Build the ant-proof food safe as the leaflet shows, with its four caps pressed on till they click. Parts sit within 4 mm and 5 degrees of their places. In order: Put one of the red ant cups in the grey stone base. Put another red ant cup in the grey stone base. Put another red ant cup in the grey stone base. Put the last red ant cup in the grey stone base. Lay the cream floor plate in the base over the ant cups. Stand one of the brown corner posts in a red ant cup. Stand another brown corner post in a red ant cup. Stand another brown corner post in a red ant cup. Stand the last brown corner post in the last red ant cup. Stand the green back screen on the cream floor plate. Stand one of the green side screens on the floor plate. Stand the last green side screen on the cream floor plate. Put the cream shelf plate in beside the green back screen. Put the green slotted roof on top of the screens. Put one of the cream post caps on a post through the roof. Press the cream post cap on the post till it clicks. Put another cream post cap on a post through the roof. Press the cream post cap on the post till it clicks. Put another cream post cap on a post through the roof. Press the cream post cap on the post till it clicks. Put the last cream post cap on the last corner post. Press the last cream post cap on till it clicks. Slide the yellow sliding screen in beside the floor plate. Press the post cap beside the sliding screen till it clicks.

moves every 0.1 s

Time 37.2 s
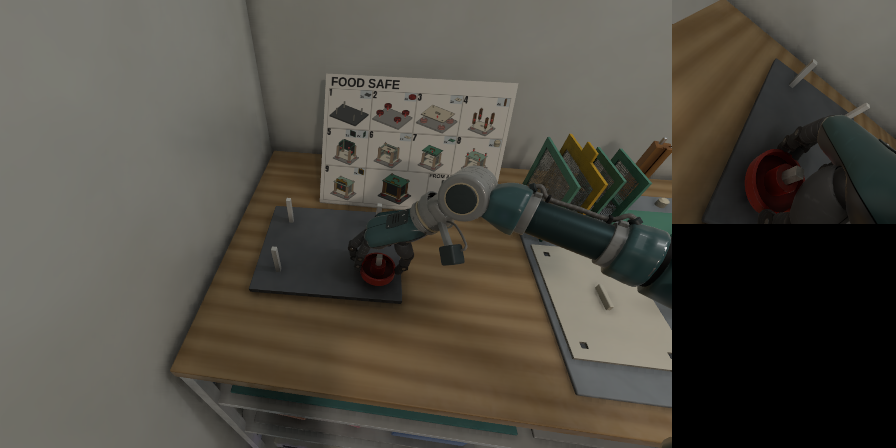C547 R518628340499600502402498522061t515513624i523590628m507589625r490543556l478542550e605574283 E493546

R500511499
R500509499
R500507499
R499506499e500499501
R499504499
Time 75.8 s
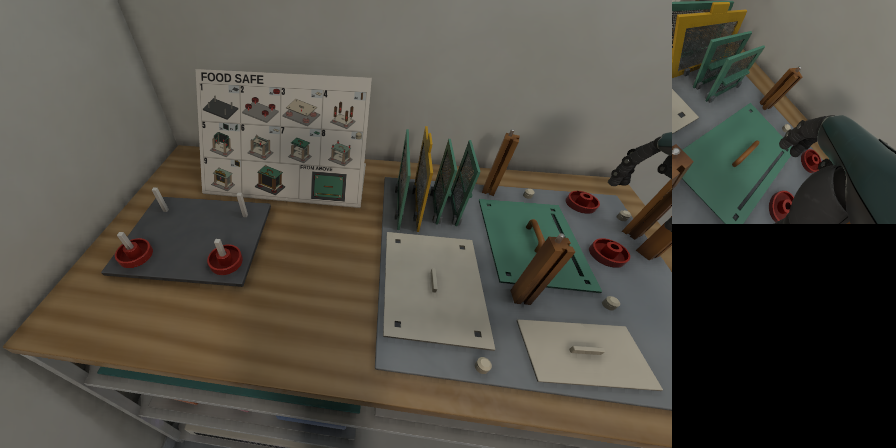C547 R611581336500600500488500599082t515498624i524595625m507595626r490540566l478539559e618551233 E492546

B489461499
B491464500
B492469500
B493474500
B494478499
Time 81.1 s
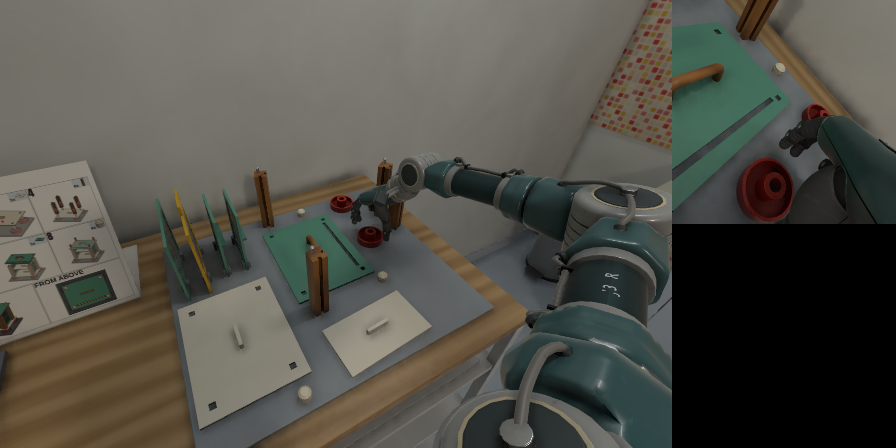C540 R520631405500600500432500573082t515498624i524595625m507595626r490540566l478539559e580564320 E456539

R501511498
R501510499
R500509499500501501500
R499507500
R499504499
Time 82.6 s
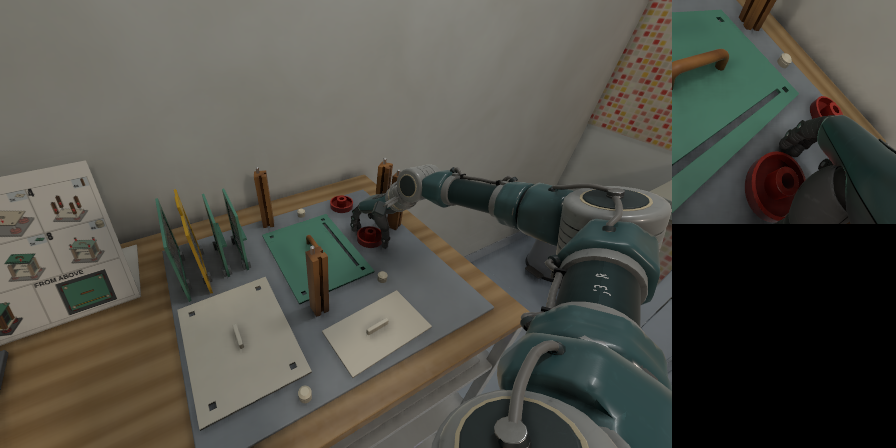C540 R520637405499600500432500573082t515498624i524595625m507595626r490540566l478539559e579565321 E456539

Rt500506500i500495500m500496500
Rm500496500
Rt500505500i500495500m500495500
Rt500505500i500495500m500495500
Rt500505500i500495500m500495500
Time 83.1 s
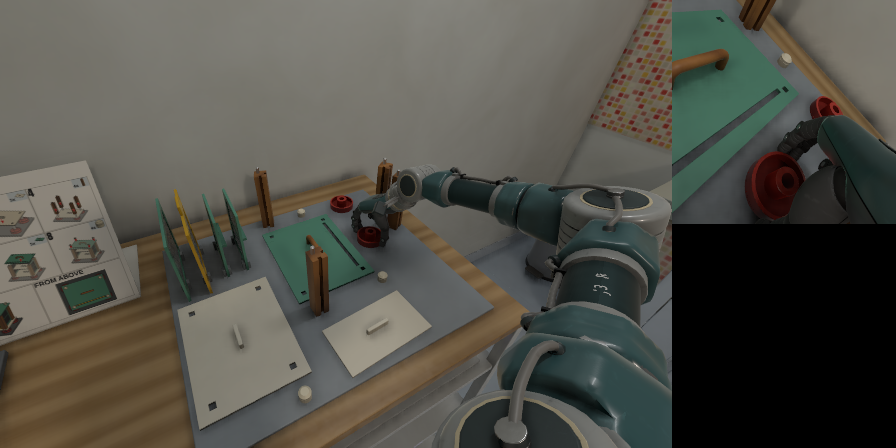C540 R520637405499600500432500573067t515506624i524587625m507588626r490540566l478539559e579565321 E456539

Rt500505500i500495500m500495500
Rt499500500i500495500m500495500
Rt500505500i499498500m500498499
Rt501516499i499495500m500494499r500500498l501500498
Rt502527497i499491499m499490498r500500497
Rt502528496i499488499m499488498r500500497l501500497
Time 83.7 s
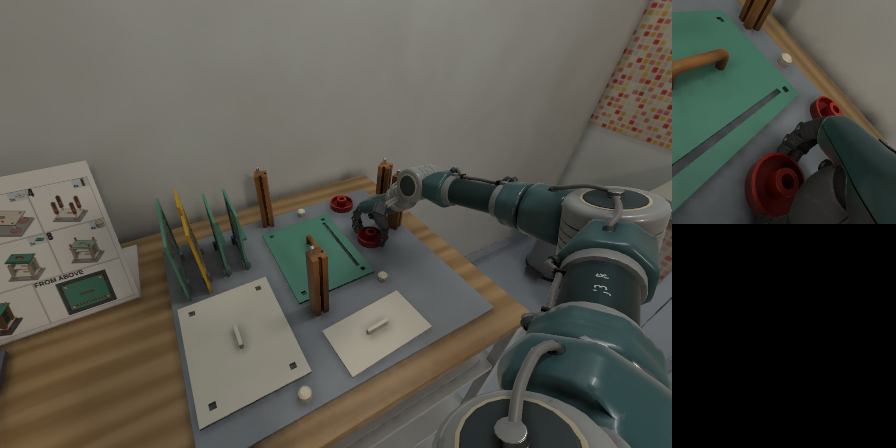C540 R520637405499600500432500573061t515509624i524585625m506586625r490540564l479539558e579565321 E456539

Rt501528496i499485499m500486497r500500497
Rm500485497r500500497l500500498
Rr500500497l500500498
Rr500500497l500501498
hold
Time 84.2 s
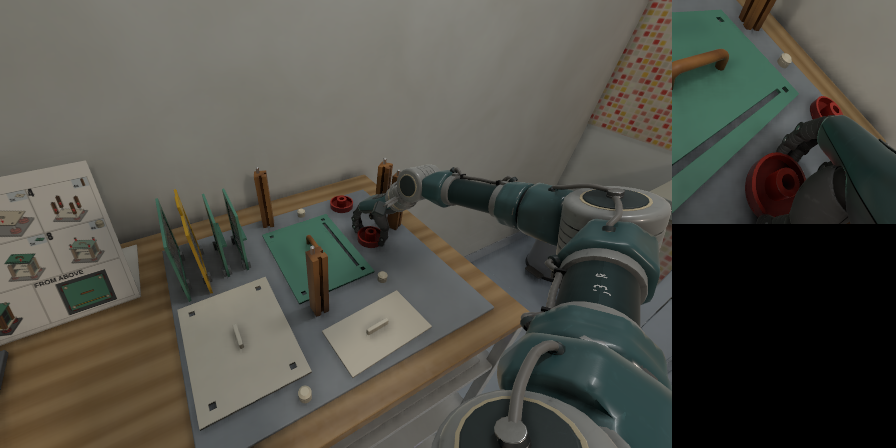C540 R520637405499600500432500573060t515509624i524584625m506585625r490540560l479540554e579565321 E456539

R499498498r500501497l500501498
R499492498
R498484497
R497475496t502528496m500486498r500501499l500501498
R496470495
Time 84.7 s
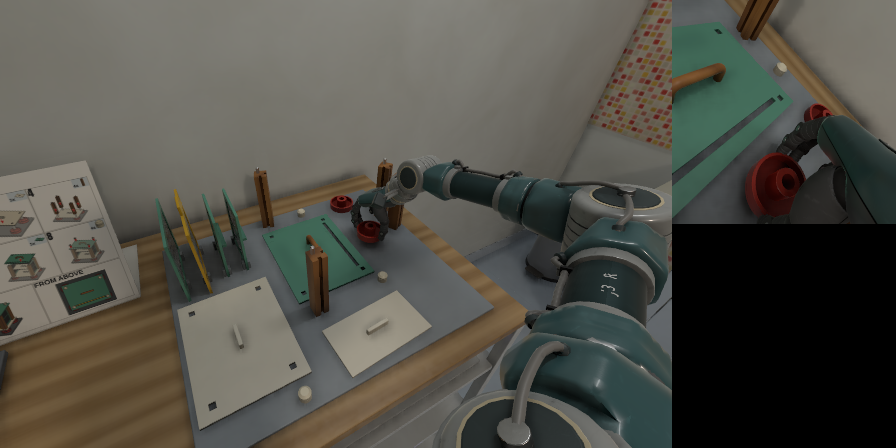C540 R519630404499600500432500573060t515509624i524584625m506585625r490541557l478541551e580564320 E456539

R497468494
R497468493r499501499
R495463489
R495456485
R496451482
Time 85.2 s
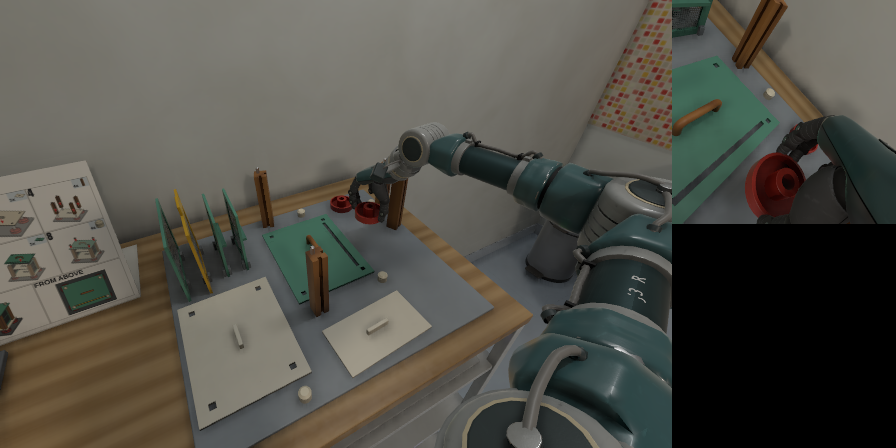C540 R517612399499600500432499574060t515509624i524584625m506585625r490542556l478542551e583560317 E456539

R498449482
R496451483
R493454483
R487461481500498500500
R481467478500496500500
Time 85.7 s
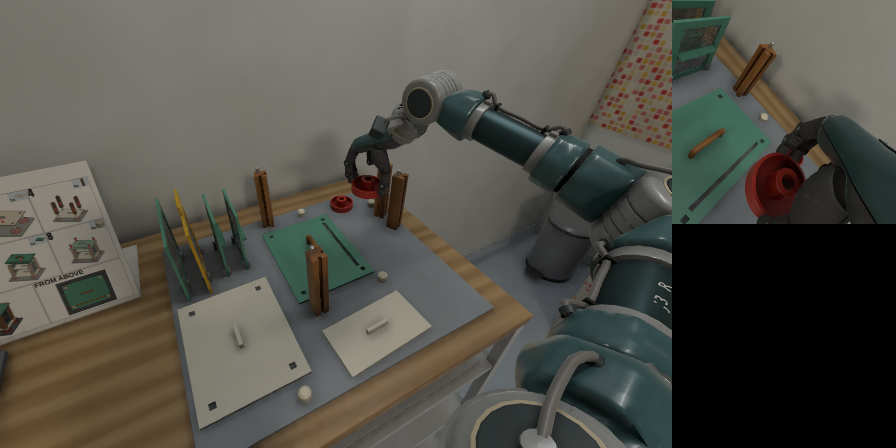C540 R513589391499600500431499573060t515509624i524584625m506585625r490542556l478542551e586558315 E456539

R474476475500492499500
R469483473500489500500
R462492471500487500500
R458498469500487500500
R455500468500487500500t503528496r500501500
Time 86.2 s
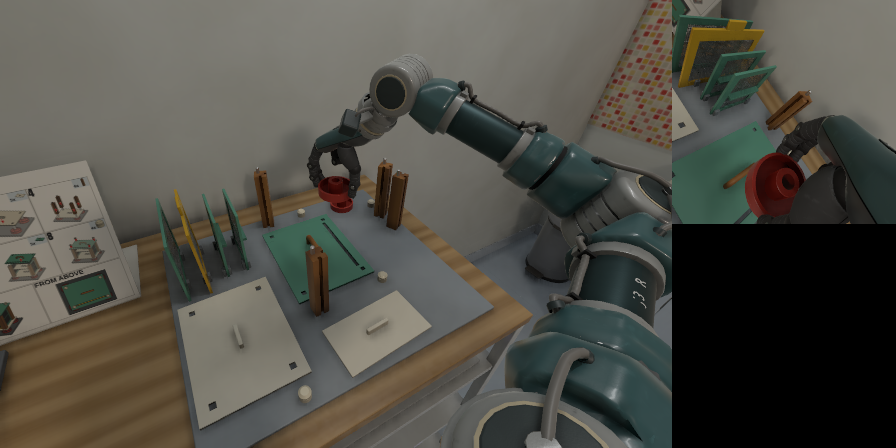C540 R495584377500600501418499558060t515509624i524584625m506585625r490542556l478542551e581560320 E456539

R455500469499487500500
R455499468499487500500e480504517
R455499467500488500500
R456499467500488500500
R456499468500487500500e471505518
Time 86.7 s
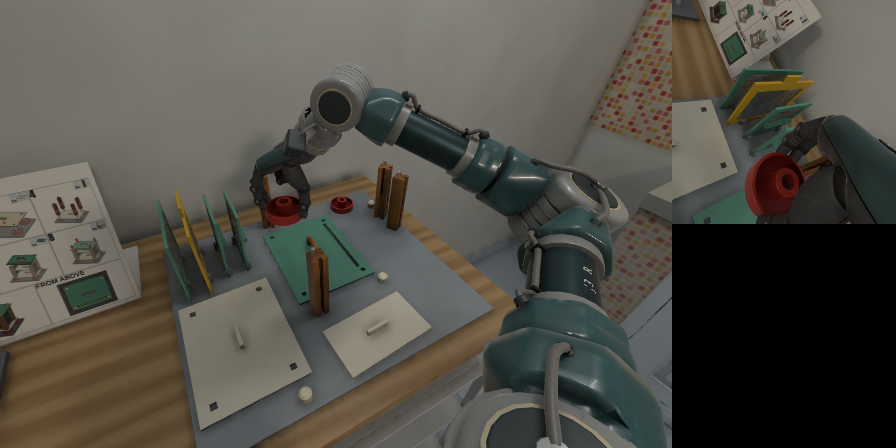C540 R472584362500600500408500538060t515509624i524584625m506585625r490543556l478542551e569564328 E456539

R456497469500487500500
R457497469500487500500
R457498467500487501500
R457499467500487501500
R456499467500487500500
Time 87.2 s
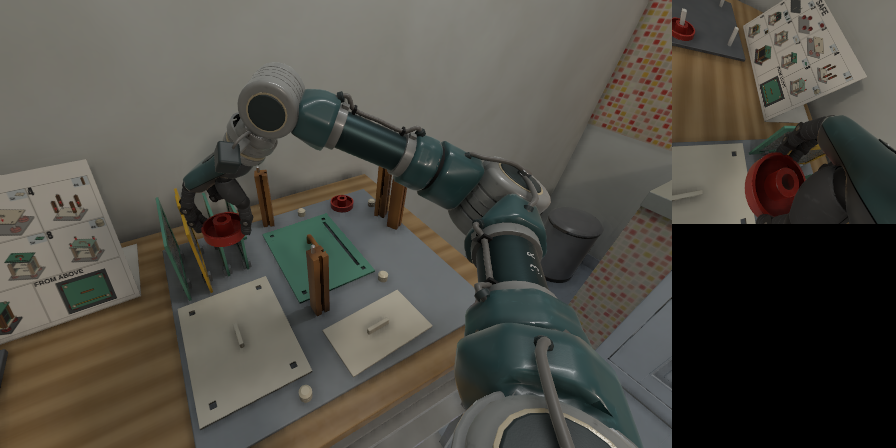C540 R450583346500600500401500516060t515509624i524584625m506585625r490543556l478542551e552565337 E456539

R454499468500488500500
R454499469500488500500
R456500470500488501500
R461501472500488501500e462500503
R466501475500490500500
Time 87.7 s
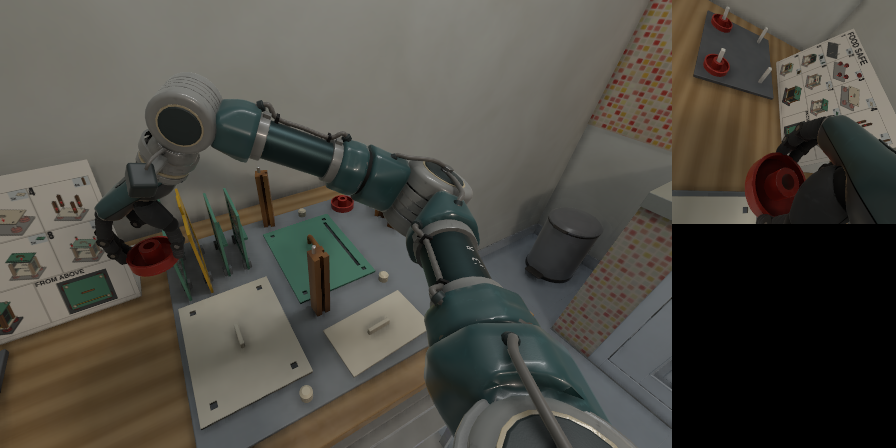C540 R428584332500600500400500494060t515509624i524584625m506585625r490543556l478542551e529567341 E456539

R473499479500492500500
R478498483500494500500
R485498488500495501500
R491499492
R496500496
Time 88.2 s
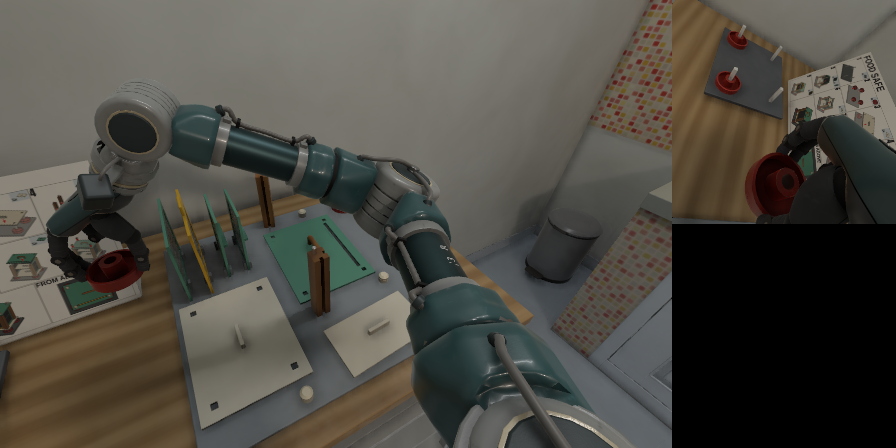C540 R420583326500600500401500486060t515509624i524584625m506585625r490543556l478542551e518567341 E456539

hold
hold
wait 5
B501502500
B502509500
R500500498 B505518500
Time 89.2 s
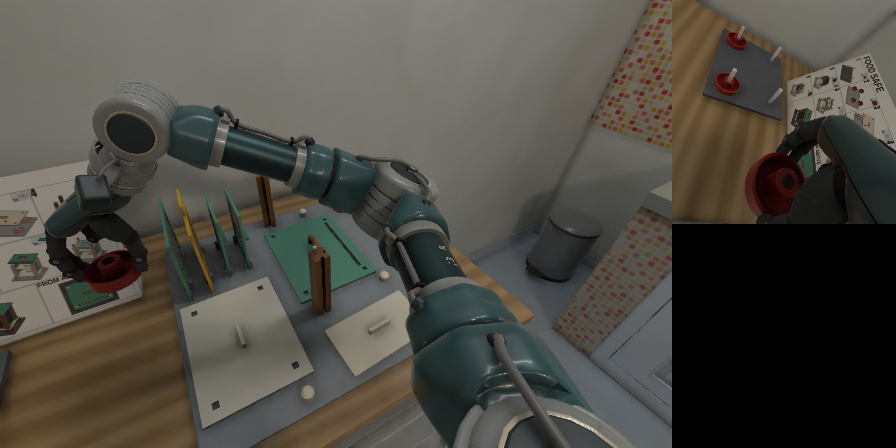C540 R419583326499600500401499486060t515509624i524584625m506585625r490543556l478542551e518567341 E456539

R498500497501499499500 B508529499
B511539499
B513547499
B515554500
B517560500
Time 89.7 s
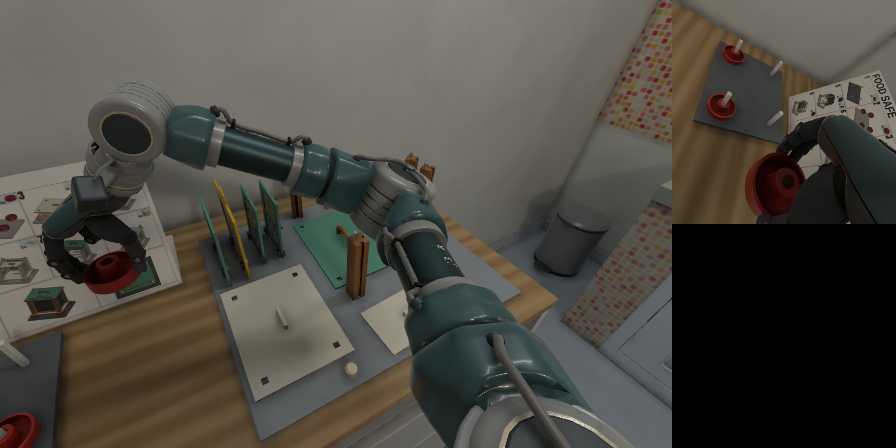C540 R419583326500600501401500485060t515509624i524584625m506585625r490543556l478542551e519567342 E456539

B519565499
B520568499
B520570499
B520571499
B519569498
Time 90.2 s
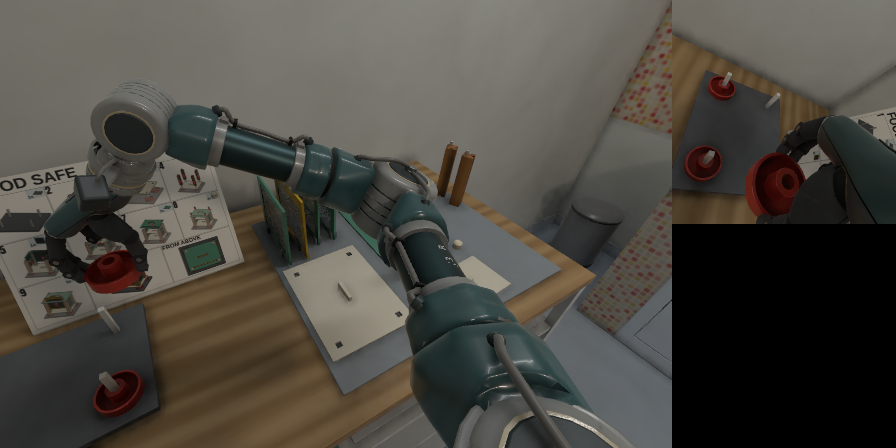C540 R420583326500600501401500485060t515509624i524584625m506585625r490543556l478542551e521567343 E456539

B519567499
B518563499
B516558499
B514550499
B512543500
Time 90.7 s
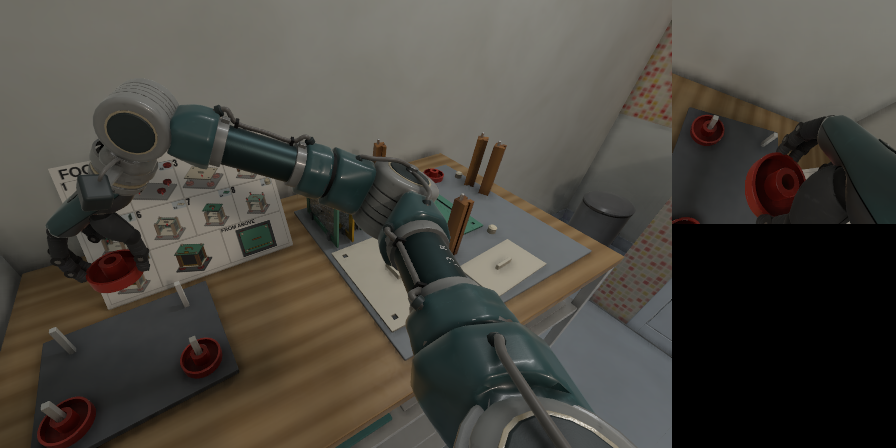C540 R420584326500600501401501485060t515509624i524584625m506585625r490543556l478542551e521567342 E456539

B510534500
B507525499
B504515499
hold
hold
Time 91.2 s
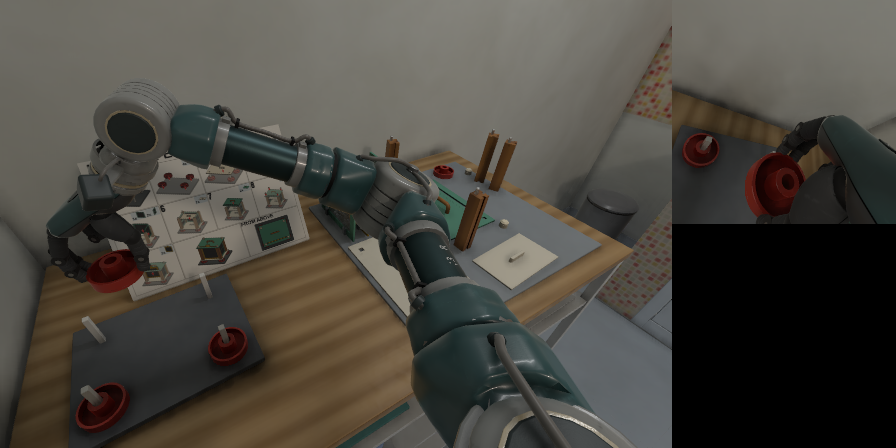C540 R420584326500600501401501485060t515509624i524584625m506585625r490543556l478542551e519567341 E456539

hold
hold
hold
hold
hold
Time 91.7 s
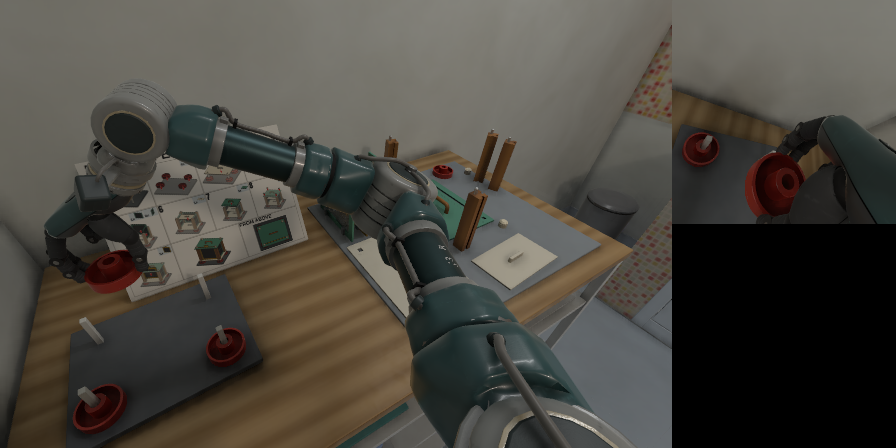C540 R420584326500600501401500485060t515509624i524584625m506585625r490543556l478542551e518567341 E456539

hold
hold
E512503
E538508
E572516
E602522
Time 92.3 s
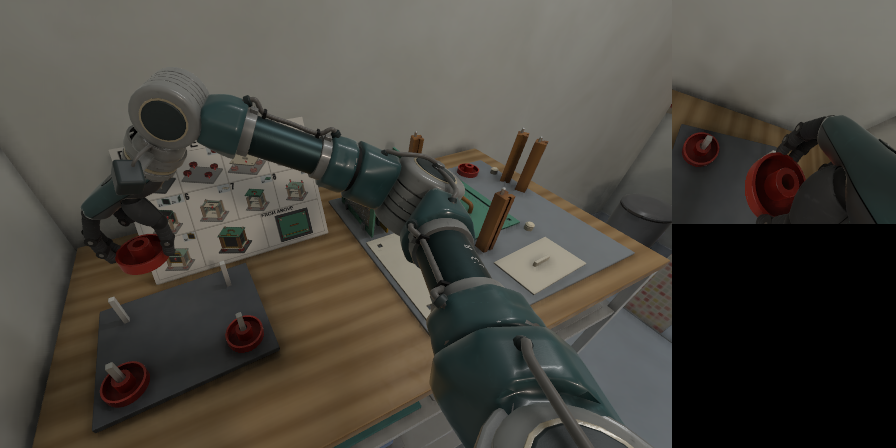C541 R431583335500600500400500497060t515509624i524584625m506585625r490543556l478542551e530566338 E463540

E616525
E610524
Rt501528495m500487498 E584518
hold
hold
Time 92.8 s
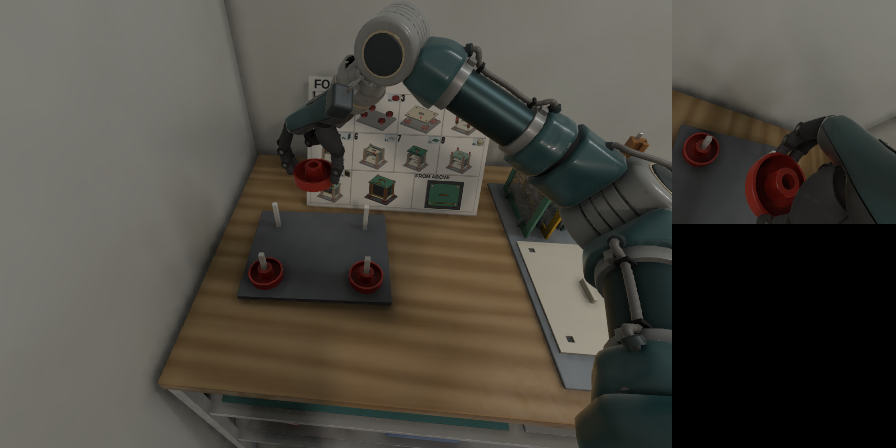C547 R491581354501600500411500545060t515510624i524584625m507585625r490543556l478542551e579564309 E492546

hold
hold
hold
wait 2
R495503503500498500500
R491508509500496500500
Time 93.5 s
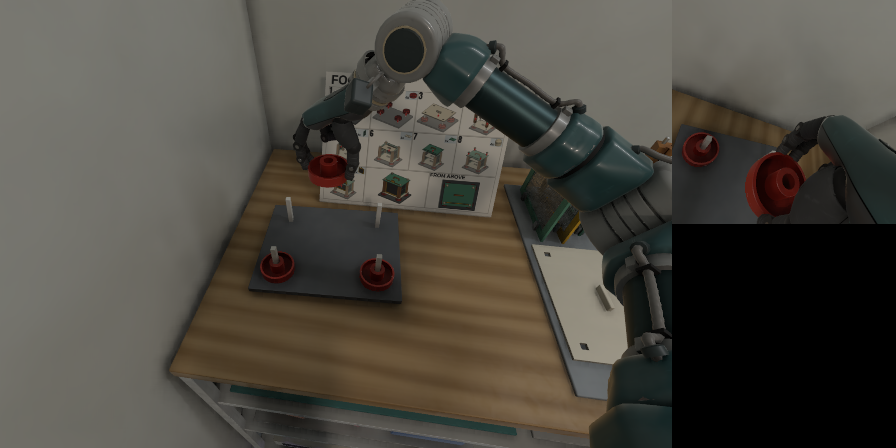C548 R494581354500600500411500547060t515510624i524584625m507585626r490543556l478542551e581564307 E493547

R483514515500493500500
R478518520500491500500
R471522526500489500500
R468525530500487501500
R469526529500487501500
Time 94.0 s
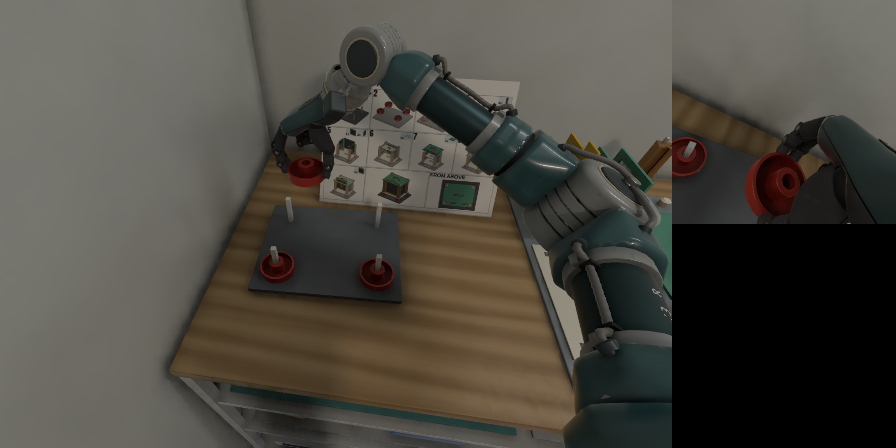C548 R482591366500600499405500531060t515510624i524584625m507585626r490543556l478542551e566568314 E493547

R473524526501488500500
R478520521501490500500
R482518517501492501500
R488516511501495501500
R493516506501497500500t503527496
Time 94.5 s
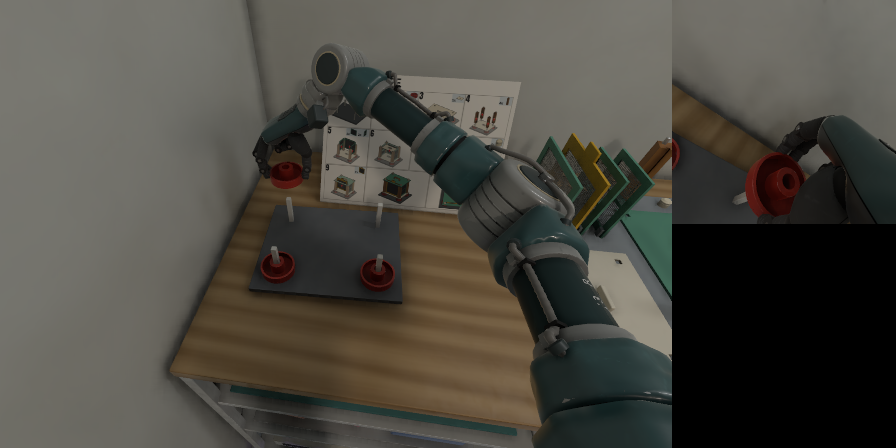C548 R472601377499600499401499515060t515510624i524584625m507585626r490543556l478542551e550571317 E493547

R497515502
R498516500
R498516499
R498516498
R499513498
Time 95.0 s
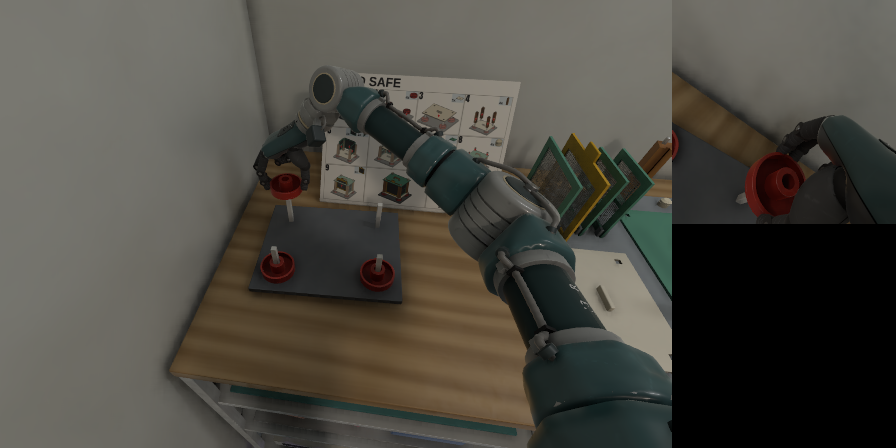C548 R471610378499600500401500514060t516510624i524584625m507585626r490543556l478542551e548575317 E493547

R499510498e500502500
hold
R500501499
hold
hold
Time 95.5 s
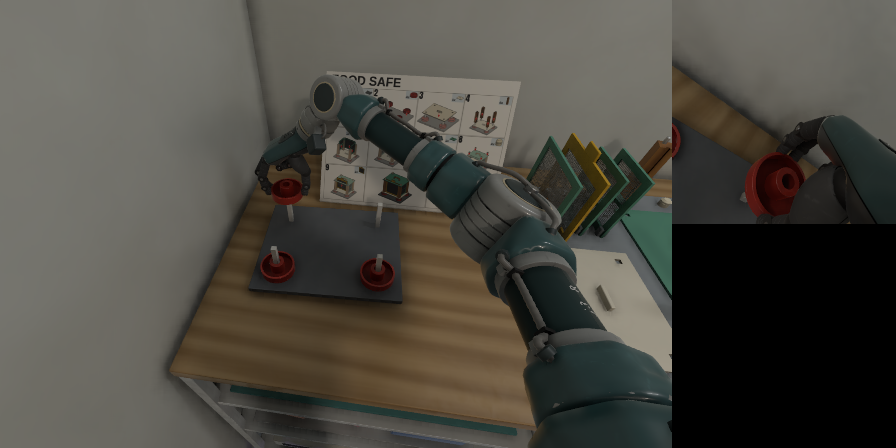C548 R471613378499600500401499514060t516510624i524584625m507585626r490543556l478542551e549576317 E493547

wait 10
R499500498
R498502498
R499503498
R499503498
R499504498
R499504498
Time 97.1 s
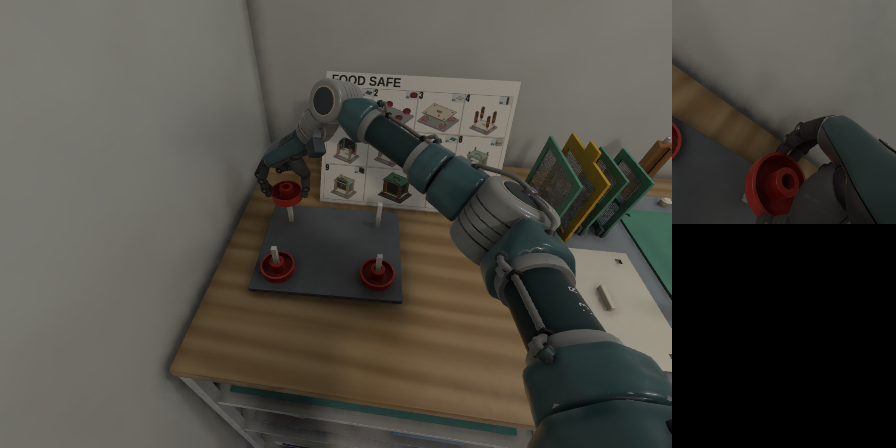C548 R471614377499600500401499514060t516510624i524584625m507585626r490543556l478542551e549576317 E493547

R500504498
R500504499
hold
hold
hold
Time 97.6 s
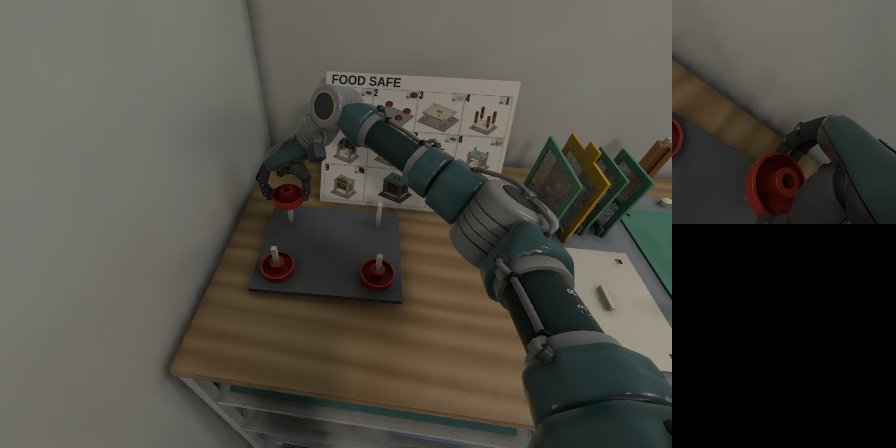C548 R471616377499600500401499514060t516510624i524584625m507585626r490543556l478542551e549577316 E493547

R499501498
R499503499
R500505499
R499506499
R500509499
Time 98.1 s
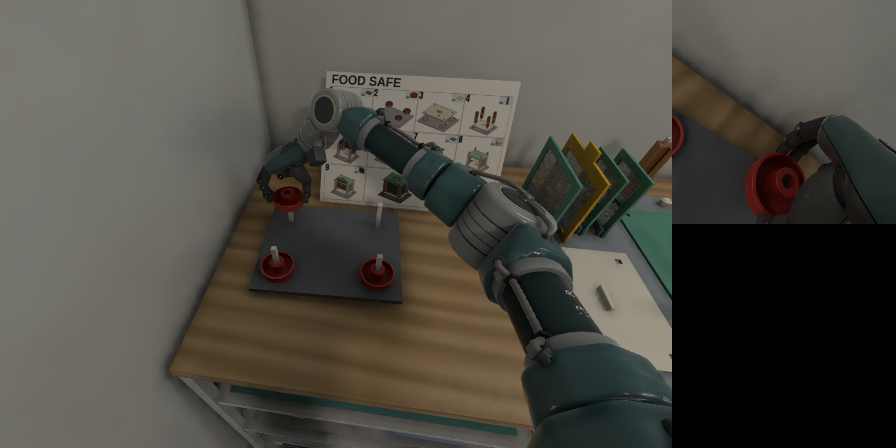C548 R471618378499600500401499514060t516510624i524584625m507585626r490543556l478542551e549578316 E493547

R500512499
R500514499
R499514499
R499514498
R499514497
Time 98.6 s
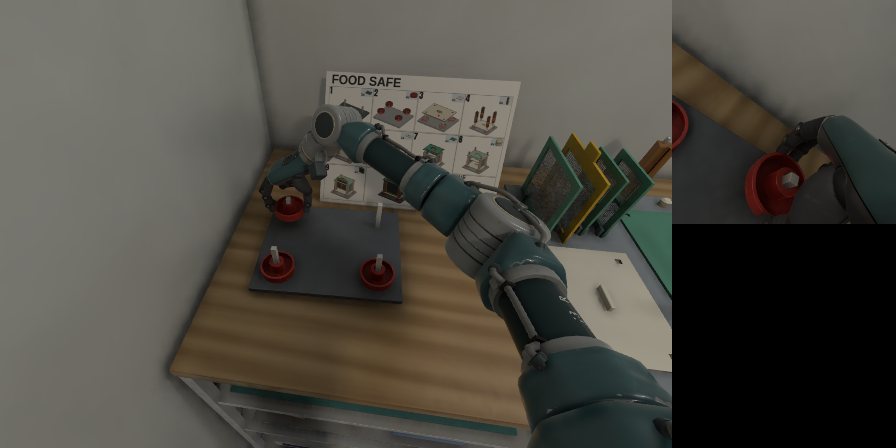C548 R471626377499600500401499514060t516510624i524584625m507585626r490543556l478542551e549582315 E493547

R499514498
R500513498t501528496
R500512498
R500509498
R499505499
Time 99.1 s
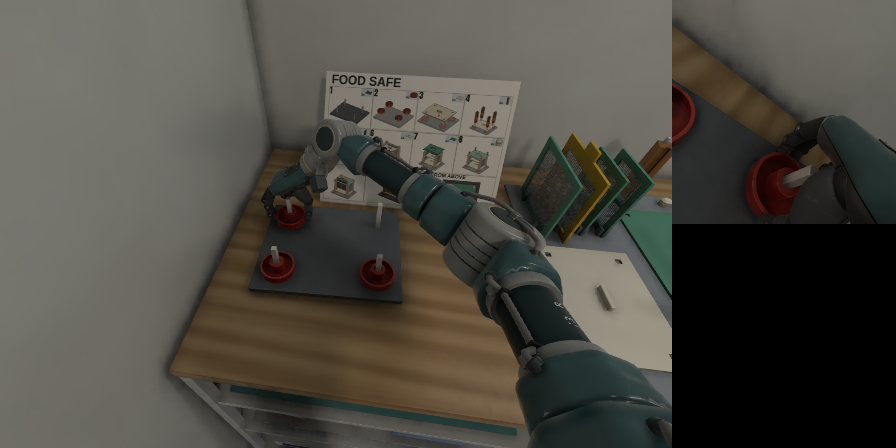C548 R471632377499600500401499514060t515510624i524584625m507585626r490543556l478542551e548585314 E493547

hold
hold
hold
Rt501514499i499493500m500493500
Rt500500499i500499500m500499500
Rt500499500i500501500m500501500
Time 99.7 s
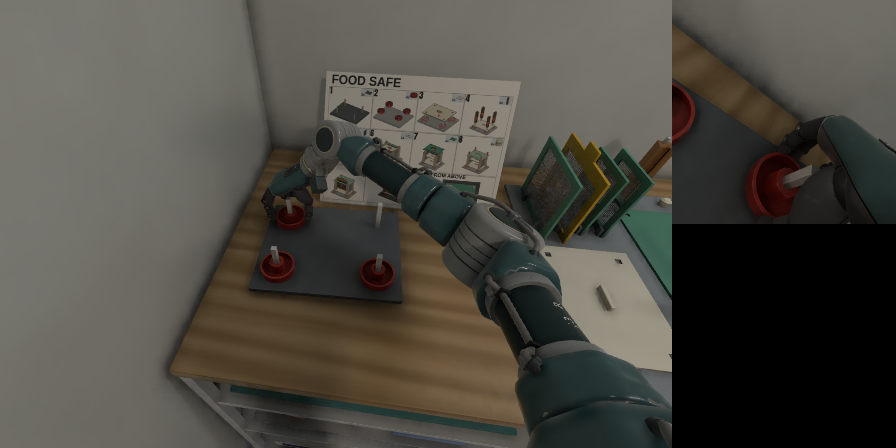C548 R471632377499600500401499514063t515508624i524585626m507586626r490543556l478542551e548585314 E493547

Rt500499500i500502500m500502500
Rt500499501i500502500m500502500
Rt500498500i500503500m500503500
Rt500492500i500508500m500507500r500498503l500499503
Rt500491500i500508500m500508500r500497504
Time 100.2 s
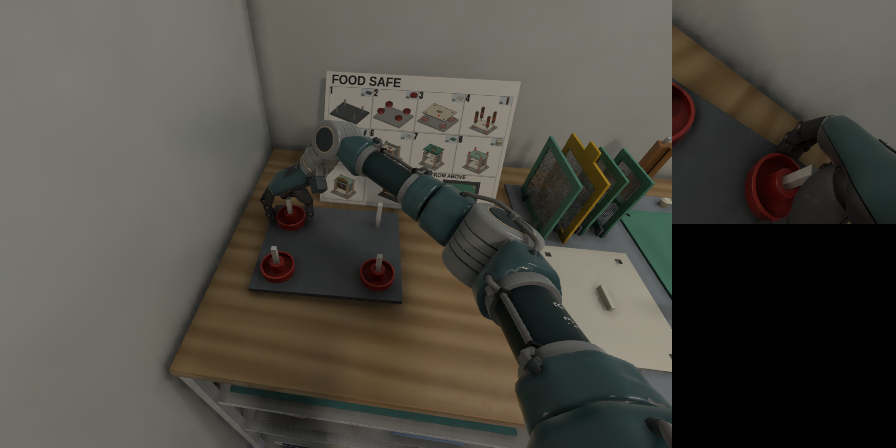C548 R471632377499600500401499514071t515504624i524590626m507591626r490542557l478541551e548585314 E493547

Rt500494500m500505500r500498507l501498506
Rm500502499l500499503
Ri499501500r500500504
Rr500500502l500500502
Rr500500502
hold
Rr500500501l500500502
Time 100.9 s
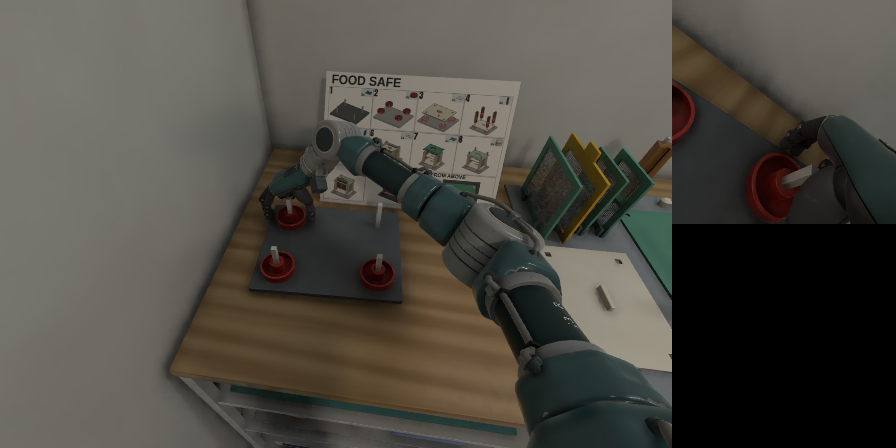C548 R471632377499600500401499514083t515498624i523596626m507596625r490540565l478540558e548585314 E493547

R499496498
R499490498l501500501
R499479498
R499468499
R499458500e500477506
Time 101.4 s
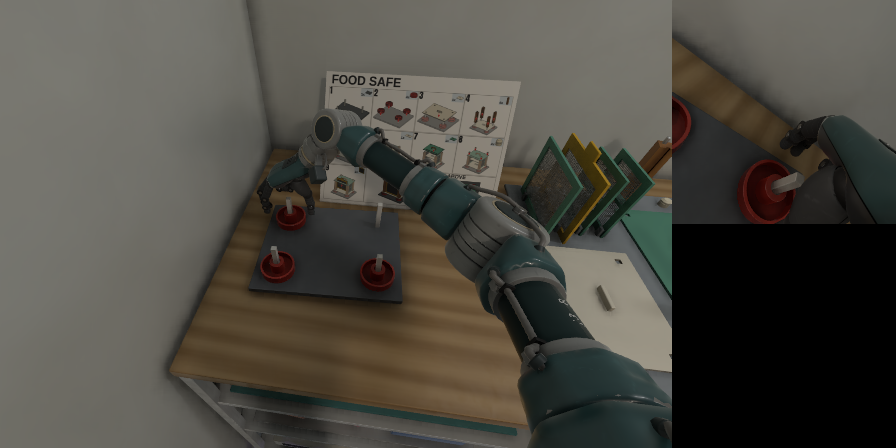C548 R471625377499600500401499514083t515498624i523596626m507596625r490540566l479540559e549582315 E493547

R499452501
R502451500
R506454498499501500500
R513462498499506500500
R520473498500512500500
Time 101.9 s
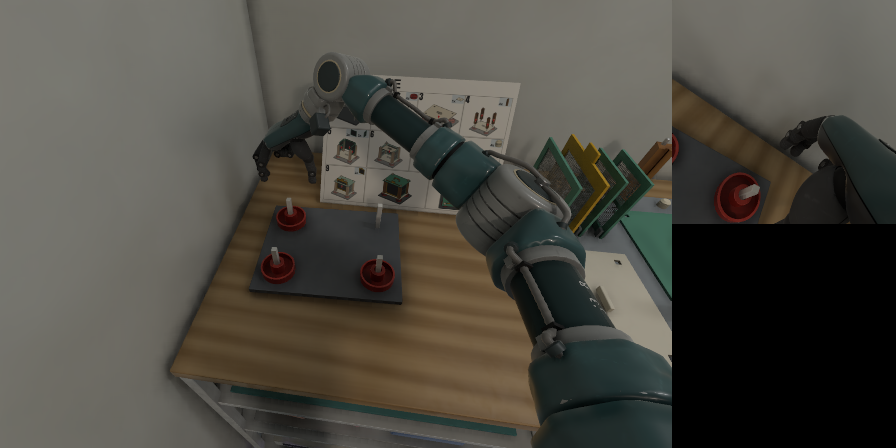C548 R473604378499600500401499515083t515498624i523596626m507596625r490540566l479540559e552572317 E493547

R527485498500516500500
R530490496500518500500e535496492
R532493495500519499500
R532493493500518499500
R532493493500518500500
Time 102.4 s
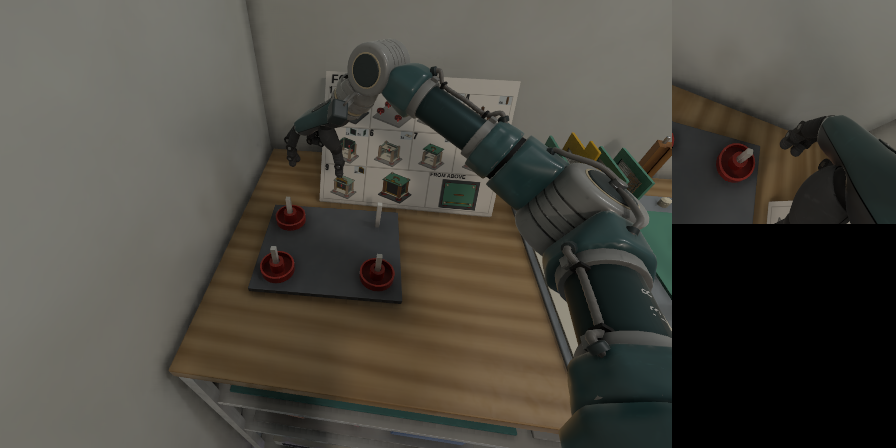C548 R489596376500600500411500546083t515498624i523596626m507596625r490540566l479540559e569569313 E493547

R532493494500518500500
R533492495500518500500
R534491496499518500500
R534491496499518500500
R533491497500518499500
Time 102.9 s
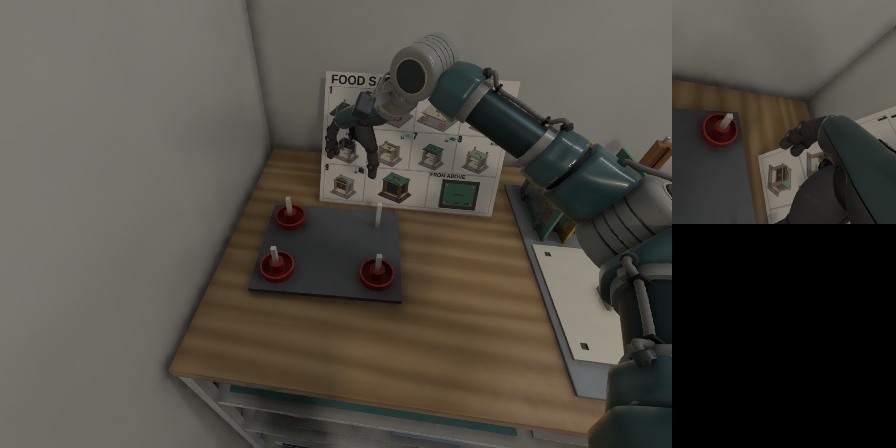C548 R507592374499600500430500572083t515498624i523596626m507596625r490540566l479540559e583568305 E493547

R533492496500518499500
R532492495500518499500e521492485
R533492495500518500500
R534492496500518500500
R535492497500518499500
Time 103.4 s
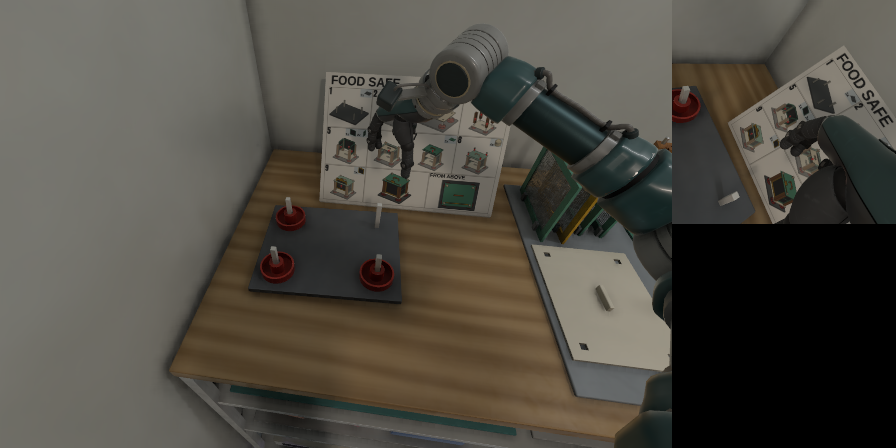C548 R524589373499600500457500590083t515498624i523596626m507596625r490540566l479540559e594565298 E493547

R535492497500518499500
R533491496500518500500
R532492495500518500500
R532491495500518499500
R532491496499518499500
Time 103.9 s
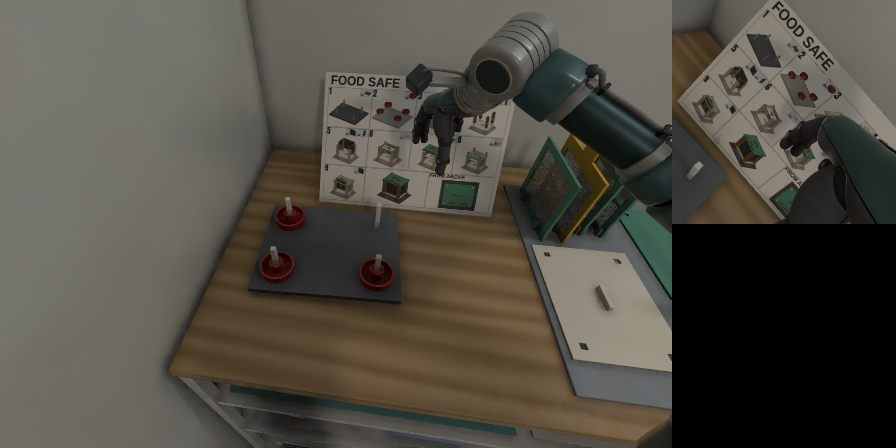C548 R541585371499600500488500599083t515498624i523596626m507596625r490540566l479540559e600563291 E493547

R532491497499518499500
R533492498500518500500
R532493498500517500500e509494489
R529494496500515499500
R524495495500513499500
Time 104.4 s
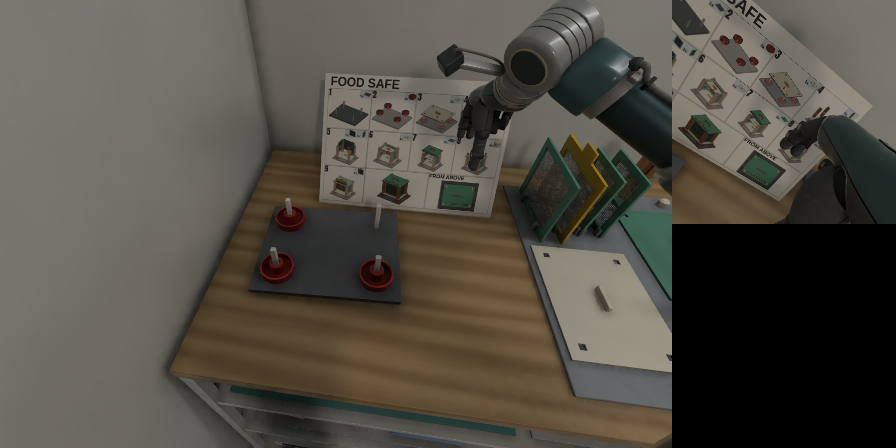C548 R557582370499600500515501599083t515498624i523596626m507596625r490540566l479540559e604561286 E493547

R518496495500511499500
R513496497500508500500
R509496498500505500500
R505498498500503500500
hold
